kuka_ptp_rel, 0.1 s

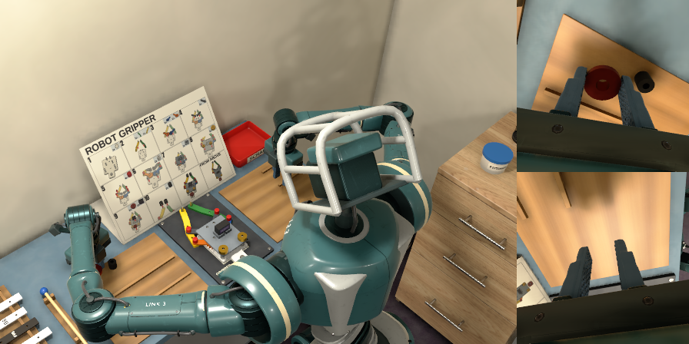R joints 81 54 -83 112 -95 91 -33, 423 -228 108, 0 0 -100, -100 0 0, 28. L joints 78 51 -86 78 -96 84 -137, 531 339 53, 0 0 -100, 27 -96 0, 37. Torso joints 383. Base. Camera -429 694 1386, 51 -49 -71, -67 -74 3

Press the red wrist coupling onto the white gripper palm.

R: PTP_REL {A1 0.01, A2 -0.06, A3 -0.01, A4 -0.05, A5 0.00, A6 0.02, A7 0.00}
L: PTP_REL {A1 0.12, A2 0.09, A3 0.14, A4 4.49, A5 -0.19, A6 0.71, A7 4.36}
L: GRIP(27.6)
